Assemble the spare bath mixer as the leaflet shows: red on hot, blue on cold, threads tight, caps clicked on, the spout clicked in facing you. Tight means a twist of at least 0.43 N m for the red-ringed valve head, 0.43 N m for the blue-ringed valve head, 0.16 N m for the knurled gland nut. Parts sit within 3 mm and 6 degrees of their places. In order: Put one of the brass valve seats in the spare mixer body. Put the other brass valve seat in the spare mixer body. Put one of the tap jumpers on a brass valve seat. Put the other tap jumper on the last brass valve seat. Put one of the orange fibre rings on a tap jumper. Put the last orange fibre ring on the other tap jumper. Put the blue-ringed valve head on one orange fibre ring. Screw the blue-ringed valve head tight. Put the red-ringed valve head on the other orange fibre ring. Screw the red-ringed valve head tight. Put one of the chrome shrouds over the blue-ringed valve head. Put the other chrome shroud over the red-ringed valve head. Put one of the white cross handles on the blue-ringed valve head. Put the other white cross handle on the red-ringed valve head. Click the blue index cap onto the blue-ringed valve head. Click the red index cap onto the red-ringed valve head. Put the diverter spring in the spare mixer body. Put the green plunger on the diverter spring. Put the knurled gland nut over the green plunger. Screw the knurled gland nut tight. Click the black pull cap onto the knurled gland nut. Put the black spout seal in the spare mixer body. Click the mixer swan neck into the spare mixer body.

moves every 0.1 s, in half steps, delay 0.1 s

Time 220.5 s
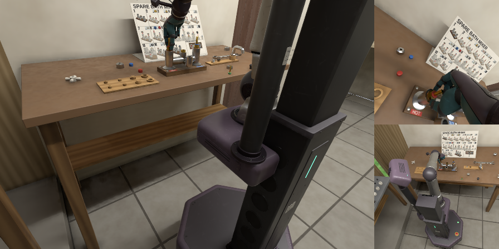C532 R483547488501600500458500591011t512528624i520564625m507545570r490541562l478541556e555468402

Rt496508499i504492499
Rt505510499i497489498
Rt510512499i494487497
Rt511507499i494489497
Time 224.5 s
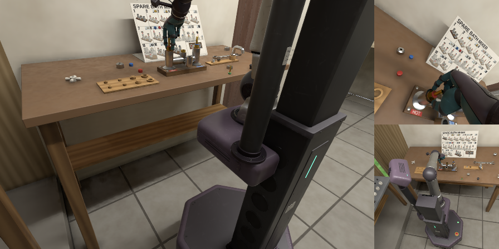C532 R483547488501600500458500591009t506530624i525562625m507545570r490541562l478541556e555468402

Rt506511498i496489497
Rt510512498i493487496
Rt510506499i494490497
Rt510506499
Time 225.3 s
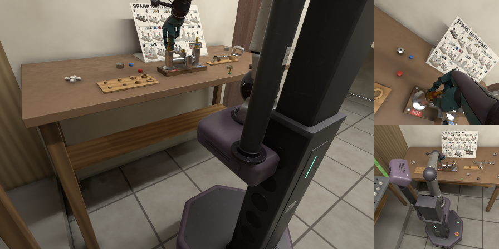C532 R483547488500600500458500591001t507535624i524558626m507545570r490541562l478541556e555468402

Ri495488495
Rt509512495
Rt508513496
Rt503500500i498500500
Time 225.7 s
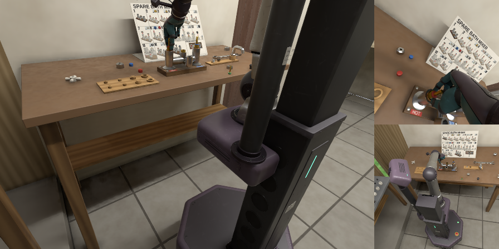C532 R483547488501600500458500591005t513532624i517560626m507545570r490541562l478541556e555468402

Rt502497500i498504500
Rt502496500i499504500
Rt498497499i503503499
Rt491500500i508500500
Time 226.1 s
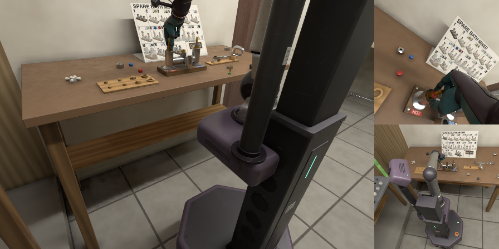C532 R483547488501600500458500591010t516529624i515563626m507545570r490541562l478541556e555468402

Rt487504500i512496500
Rt487507500i511494500
R502496500t494508499i505493499
Rt503510499i498490498
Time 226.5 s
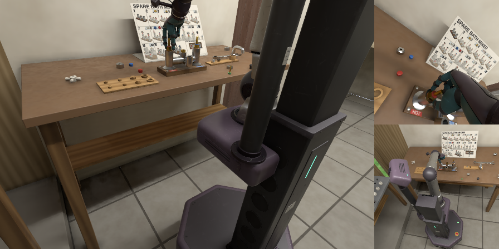C532 R483547488501600500458500591007t504531624i527561626m507545570r490541562l478541556e555468402

Rt509512498i494487496
Rt511508499i494489497
Rt510506499
Rt510506499i495490496
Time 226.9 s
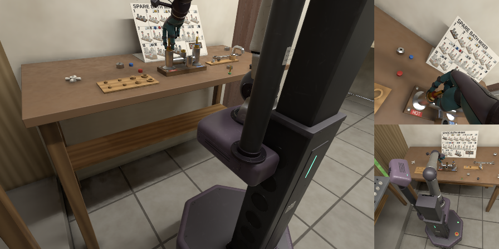C532 R483547488500600500458500591000t505538623i527557625m507545570r490541562l478541556e555468402

Rt510507498i495490496
Rt510508497i494489495
Rt511509497i494489495
Rt511510496i495488495
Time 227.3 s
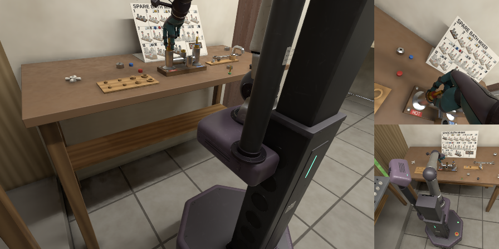C532 R483547488500600500458500591002t508534624i523559626m507545570r490541562l478541556e555468402

Ri496488495
Rt509513495
Rt504500500i498500500
Rt502498500i499502500
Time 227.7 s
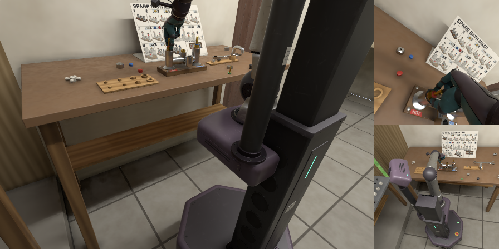C532 R483548488501600500458500591005t514532624i516560625m507545570r490541562l478541556e555468402

Rt501496500i499504500
Rt499497499i500503499
Rt494499500i506501500
Rt488503500i511498500
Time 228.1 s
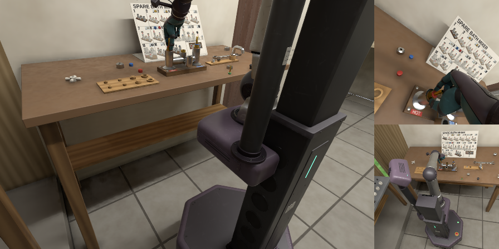C532 R483548488501600500458500591011t516528624i515563625m507545570r490541562l478541556e555468402

Rt487506500i513495500
Rt492507500i508493500
Rt500509499i501491498
Rt507511499i495488497
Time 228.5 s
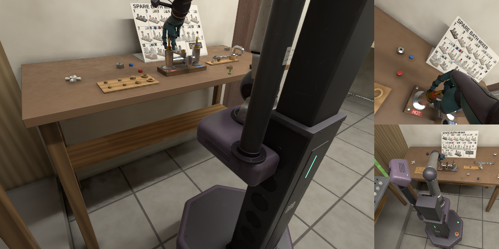C532 R483548488501600500458500591004t502532624i529560625m507545570r490541562l478541556e555468402

Rt510512498i493487496
Rt510506499i494490497
hold
Rt510507498i495490496
